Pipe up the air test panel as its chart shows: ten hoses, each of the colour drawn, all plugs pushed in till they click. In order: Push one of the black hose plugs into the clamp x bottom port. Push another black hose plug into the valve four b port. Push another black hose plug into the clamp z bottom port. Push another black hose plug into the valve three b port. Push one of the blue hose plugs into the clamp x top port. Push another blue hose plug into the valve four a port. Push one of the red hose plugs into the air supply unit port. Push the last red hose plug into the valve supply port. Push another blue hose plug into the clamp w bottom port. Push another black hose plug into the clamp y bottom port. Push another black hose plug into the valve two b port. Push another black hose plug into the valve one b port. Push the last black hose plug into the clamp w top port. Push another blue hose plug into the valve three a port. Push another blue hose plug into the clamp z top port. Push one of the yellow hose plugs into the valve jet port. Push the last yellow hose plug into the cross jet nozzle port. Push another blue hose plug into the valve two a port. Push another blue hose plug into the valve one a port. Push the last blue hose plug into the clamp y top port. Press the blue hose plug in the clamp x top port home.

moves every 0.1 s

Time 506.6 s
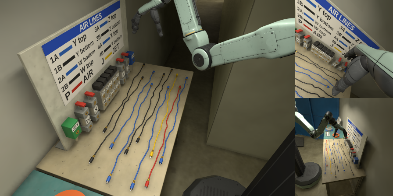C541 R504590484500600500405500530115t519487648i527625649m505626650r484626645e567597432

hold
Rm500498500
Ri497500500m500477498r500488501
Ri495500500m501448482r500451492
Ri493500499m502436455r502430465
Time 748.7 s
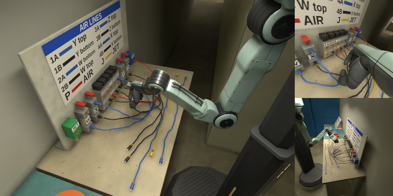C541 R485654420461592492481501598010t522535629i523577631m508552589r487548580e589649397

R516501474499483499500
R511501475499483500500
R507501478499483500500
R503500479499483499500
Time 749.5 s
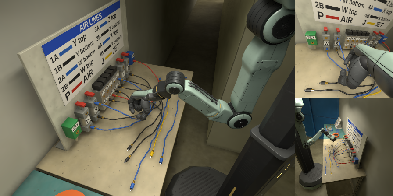C541 R491655399472592473435502576010t522535629i523577631m508552589r487548580e603649398

R501520481499483500500
R500531486500487500500
R500541492500492500500
R501542497499496500500
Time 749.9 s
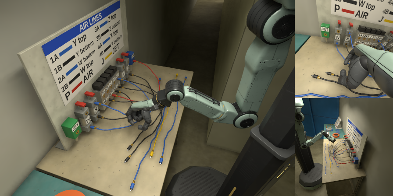C541 R492668393478592468422503562010t522535629i523577631m508552589r486548580e610648398

R501535500
R501522500
R500509500
hold
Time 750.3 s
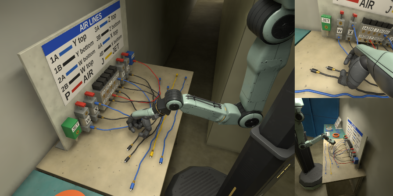C541 R492678392478592467421503561010t522535629i523577631m508552589r486548580e614648398

hold
hold
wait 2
R494504492499498501500
R486510484498496502500
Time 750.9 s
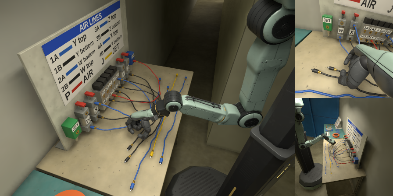C541 R490679390478591466420503560010t522535629i523577631m508552589r487548580e613648398

R482515479498495502500
R482518478497495502500
R488518485498496502500
R495516494499498501500
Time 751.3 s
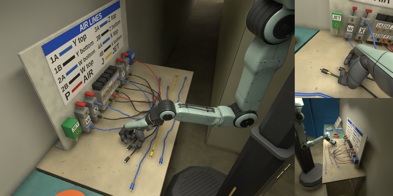C541 R484687382479590462416503554010t522535629i523577631m508552589r486548580e609649399

R500513498
R501509500
R500505500
hold
hold
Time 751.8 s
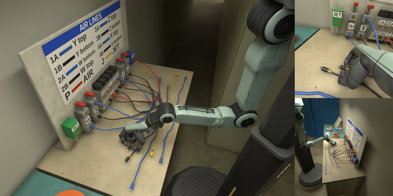C541 R484690382479590462416503554010t522535628i523577631m508552589r487548580e609649399

R500503500t500502500i500496500
R500503499t500504500i501495500
Ri501495500
Rt500504500i501495500
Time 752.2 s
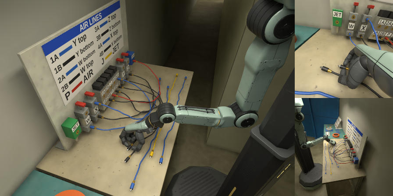C541 R484690382479590461416503554006t522537628i524572630m508552589r486548580e609649399

Ri500495500
Rt500503500i500495500
Rt499498500i500495500
Rt500503498i501496498
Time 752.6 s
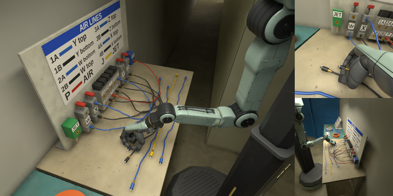C541 R484690382479590461416503554003t523538628i525567631m508552589r487548580e609649399

Rt501513494i502489493m500500497r500500497
Rt502522490i504483488m500500496r500500496
Rt502523489i504481488
Rm500500496r500500497
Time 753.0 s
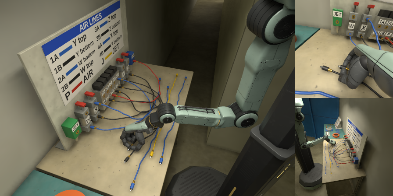C541 R484690381479590461416503554000t523540628i525566630m508552585r487548576e609649399

R499500501t502522489i504480488m500500496r500500497
R500492501t502523488i504480487r500500497
R501480501i504479486m500500496r500501497
R501466500t503522489i504480487r500501497
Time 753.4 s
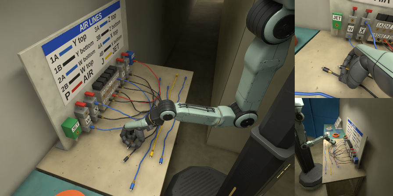C541 R485684382479590462416503554000t522541628i525566631m508553580r486549572e609649399

R500456500t502518491i503483490m500500496r500501497
R499451501500501500500t503520489i504481488m500500497r500501497
R498450504500503500500t503522488i504479486m500501497r500501497
R496452511501507500500t503523487i505478485r500501498
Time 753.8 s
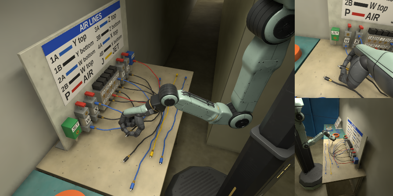C541 R484663383476590463418502557000t522541629i525566631m508553576r486550568e603649398

R495457517502512499500r500502499
R495470519502515499500
R496483521502516500500
R496490522503516500500
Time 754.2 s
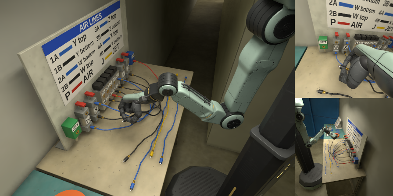C541 R482652391470590470431501572000t522541629i525566631m508554576r486552568e594649397

R495492523503517499500
R494494523503517499500
R494496523503517499500
R494495522502517499500
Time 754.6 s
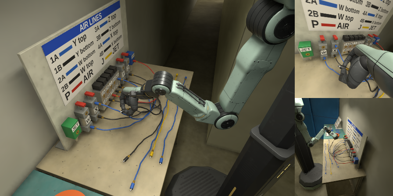C541 R479649403464592483455498589000t522541629i525566631m508554576r486552568e587648396

R495494522502517499500
R495495522503517499500
R494495523503517499500
R494496523503517498500
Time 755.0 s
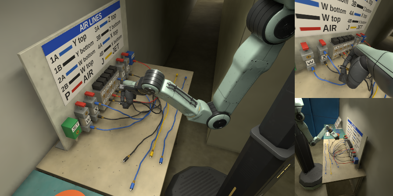C541 R476646414462592496479496598000t522541629i525566631m508554576r486552568e578647395

R495496524502517498500
R495496523502517498500
R494496523502517498500
R493497522502517498500
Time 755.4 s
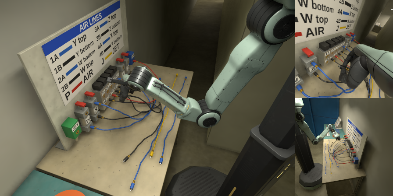C541 R473645425465593508505494600000t522541629i525566631m508554576r486552568e567644395

R492501522502517498500
R490512523502516498500
R488524522502515498500
R487535517501510499500
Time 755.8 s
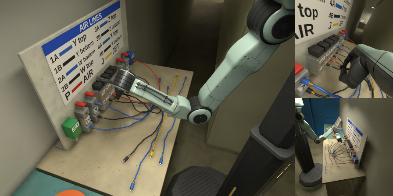C541 R468653435471594518528491596000t522541629i525566631m508554576r486552568e558641396

R485542510500505500500
R487545507
R489544505
R492537503
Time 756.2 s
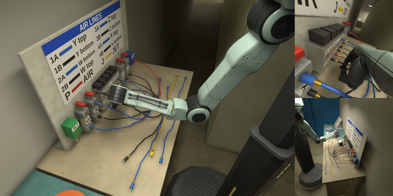C541 R463672438472594518531491595000t522541629i525566631m508554576r486552568e557640398

R496527501
R499515499
hold
Rt503521488i505479486
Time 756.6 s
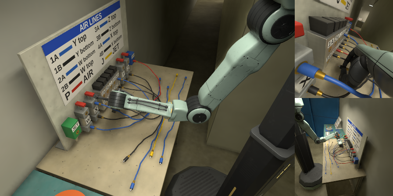C541 R462677438471594518530491595000t522541629i525566631m508554576r486552568e558641398

Rt502517491i504483489m500501499r500500499
Rt502513493i503487492m500501498r500501498
Rt501511495i502489494r500500499
Rm501500500
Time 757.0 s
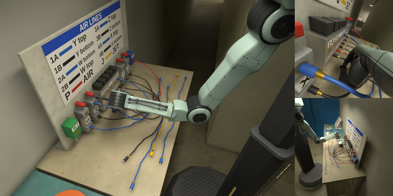C541 R462677438471594518530491595000t522541629i525566631m508555574r486553566e558641398

hold
hold
R492500503500503500500
R484499506500505500500
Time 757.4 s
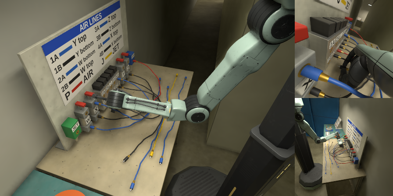C541 R460677439472594519533491594000t522541629i525566631m509554575r486552566e556640398

R481499506500505500500t502512494i503488493m499500501r500500501
R483501506500504500500t502515493i503486492
R488500505t501511495i501489494
R493499503t501514493i500487492
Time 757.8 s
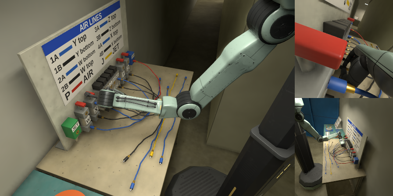C541 R453678441473594520537491592000t522541629i525566631m508554575r486552567e547635399

R494498501t502513494
R494499501t502511495i502489494
hold
R497500500t503513493i503487492
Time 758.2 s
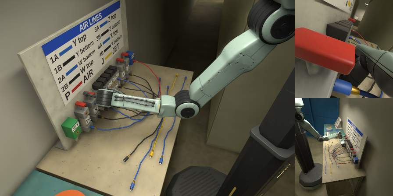C541 R452677441473594520537491592000t521541629i525566631m508554575r486552567e545634399

Rt503516492i503485491
Rt503518491i504483489
Rt503520489i503481487
Rt504523487i504478485
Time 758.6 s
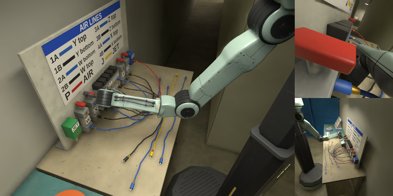C541 R452677441473594520537491592000t521541629i525566631m508555575r486552567e545634399

R495500501500502500500
R492500501500505499500
R491499502500506499500
R490499502500505499500
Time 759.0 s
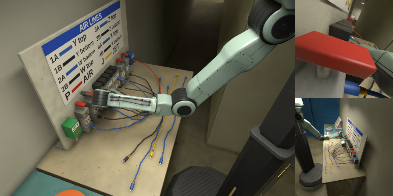C541 R450677442475594522544490589000t520542629i525566631m508555575r486552567e541632399

R491500502
hold
hold
R497499500t503512494i502488493
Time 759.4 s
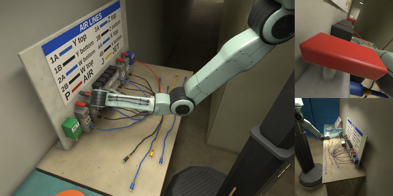C541 R450678442476594523545490589000t520542629i525566631m508555575r486552567e539630399

R500499499t500501500i500499500
Rt500499500i500501500
hold
Rt500499499i500500499
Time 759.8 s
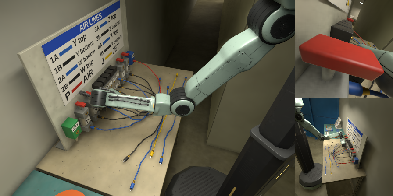C541 R450677441476594523545490589002t520540629i524569632m508555575r486552567e540631399

Rt500499499i500500499
Rt500495499i500504499m500500501r500500501
R500500500500501500500t501493501i499511499m500499506r500498505
Rt502495501m500499507r500496508
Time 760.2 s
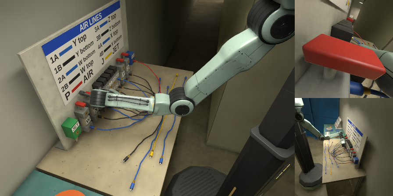C541 R450677441476594523545490589010t520535629i524575630m508554579r487551570e539630399

Rt502499501i499508500m500500507r500497508
R501499500t501502500i499504500m500500507r500499506
R502489500m500499506r500500504
R504476498i500499500m500499505r500500503
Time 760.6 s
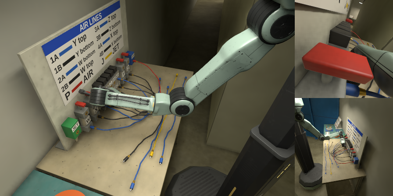C541 R450674441476594523545490589012t522536629i523581630m508553588r487549578e540631398

R506465495499498500500i500497500
R508458492500496500500
R511459486500492501500i500498500
R514466480499487501500
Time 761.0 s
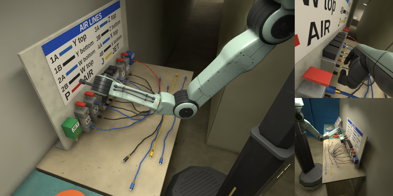C541 R454656436473594519537492593010t522536629i523578630m508552589r487549580e543633397

R517476477499484502500
R519486476500484502500
R518493476500483501500
R515495476499483501500
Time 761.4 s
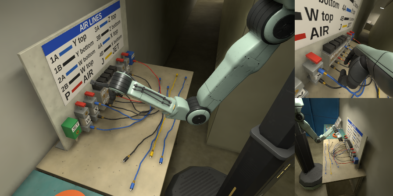C541 R462650425466594511512493599010t522536629i523578630m508552589r487549580e556640395

R513496475498483501500
R514496474498483502500
R515497474498483502500
R516498475498484501500
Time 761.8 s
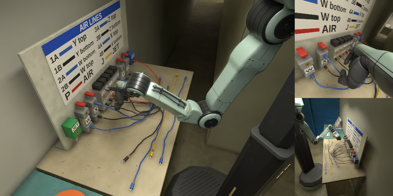C541 R469648413463593499486496599010t522536629i523578630m508552589r487549580e568644394

R515501476498484501500
R514505476498483501500
R513509476498483501500
R513511475498483501500
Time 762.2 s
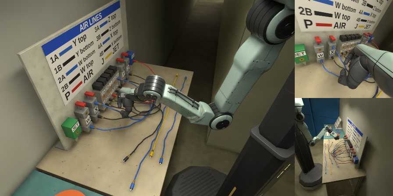C541 R475651402464592487461497592010t522536629i523578630m508552589r487549580e581647395

R513514475497483501500
R514516476497483501500
R515518477497483500500
R515519477497484500500
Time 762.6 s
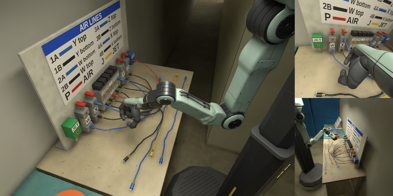C541 R482658390468591475439500579010t522536629i523578630m508552589r487549580e594649397

R514520477497484501500
R514521476498483501500
R514526477498484500500
R513531479497486500500
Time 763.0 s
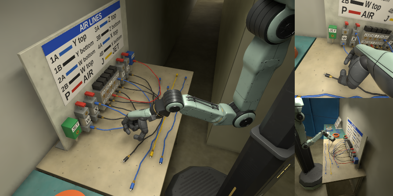C541 R489669380475590465421502562010t522536629i523578630m508552589r487549580e606649399

R508532487498491500500
R503528496499496500500
R500516500
R500505501
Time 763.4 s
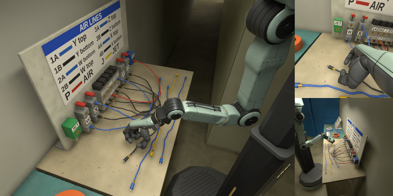C541 R490678377477590463418503557010t522536629i523578630m508552589r487549580e612648400

hold
hold
R500500500
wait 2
R493505491500501500500
R485510481500502500500
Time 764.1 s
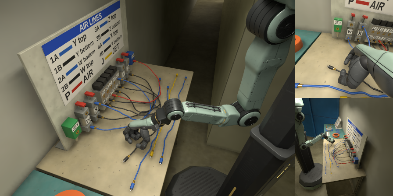C541 R489679376477590463418503557010t522536629i523578630m508552589r487549580e611648400

R480515476500503500500
R479519477499503500500
R486519484499502500500
R496516493
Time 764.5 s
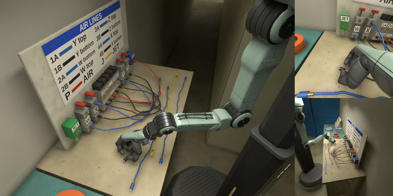C541 R481687366476590463420504560010t522536629i523578630m508552589r487549580e602649399

R501512499500501501500
R502509500
R501505500
Rt500499500
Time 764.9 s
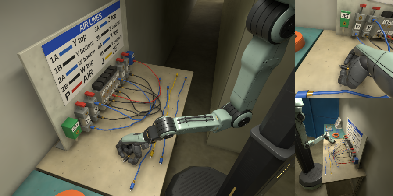C541 R481690366475589463421502561009t522536629i523577630m508552589r487549580e603649399

Rt500501499i500498500m500500499r500500499
Rt501504499i501496499m500500496r500500496
Rt501507497i501493497
Rt501514495i502487495m500500496r500500496
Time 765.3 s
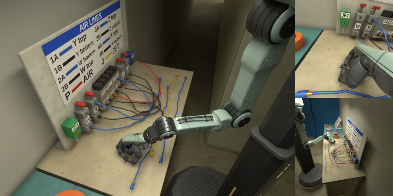C541 R482691366475590463421503561002t523541626i524572627m508552586r487549576e603649399

R500502500t502519491i503483492m500500496r500500497
Rt501514493i502487494m500500496r500500497
Rt502516492i503485493m500500496r500501497
Ri503484492m500500496r500501497
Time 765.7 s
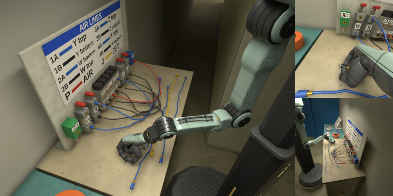C541 R482691366475590463421503561000t523544626i526570628m508553580r487549572e603649399

Rt502518491i503482491m500500496r500501497
Rt502519490i501481490r500501497
Rm500501498
hold
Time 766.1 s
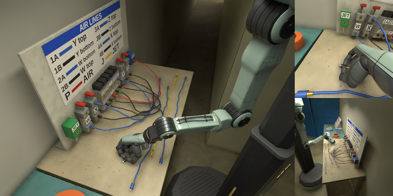C541 R481690366475590463421503561000t522544627i526570629m508553577r486551569e603649399

R500500501i503481489m500501499r500501499
R500499501
R500498501
R500498500t503516492i503485492m500501499r500501499
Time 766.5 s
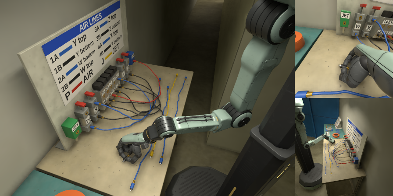C541 R481690366475590463421503561000t522544627i524569629m508554576r486551568e603649399

Rt502512494i502489494m500501497r500501498
Rt502508496i502492496m500501498
hold
Rm500499501r500500501
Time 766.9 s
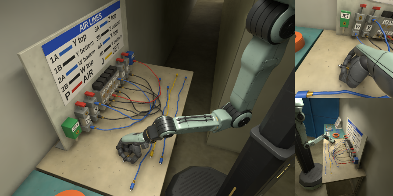C541 R481690366475590463421503561000t523543628i525570629m508555574r486552566e603649399

hold
hold
R500497500
R500491500e499491500
R500483500e500482500
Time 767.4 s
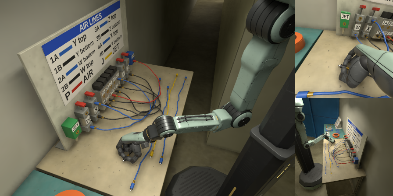C541 R481688366475590463421503561000t523543628i525570629m508554575r486552567e603648399

R500477500e499478500
R500474500e499479500
R500476500e499480500
R500479500e499480500
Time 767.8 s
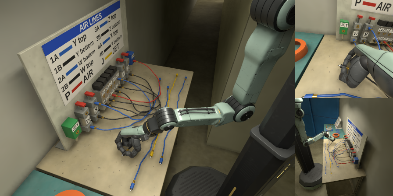C541 R481677366475590463421503561000t523543628i525570629m508554575r486552567e602638399

R500480500e500480500
R500481500e500480500
R500483500e500480500
R500488500e501481500
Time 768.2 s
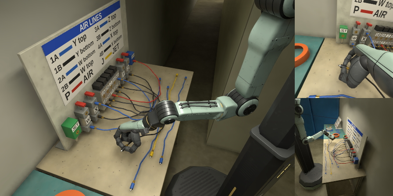C541 R481669366475590463421503561000t523543628i525570629m508554575r486552567e602629399

R500495500
hold
hold
hold
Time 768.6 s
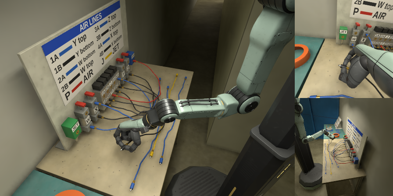C541 R481667366475590463421503561000t523543628i525570629m508554575r486552567e603627399

hold
R498497503500503500500
R495495507501507499500
R493493510502512499500
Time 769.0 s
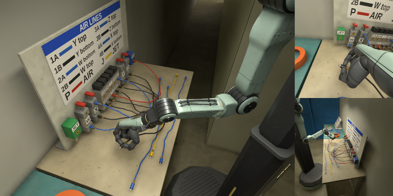C541 R480666368473590466426503567000t523543628i525570629m508554575r486552567e601627399

R491492512502515499500
R489491513501516499500t502510495i501490494m500500501
R489492513501516499500t502513494i501488493
R489492513502517499500t502515493i502486492
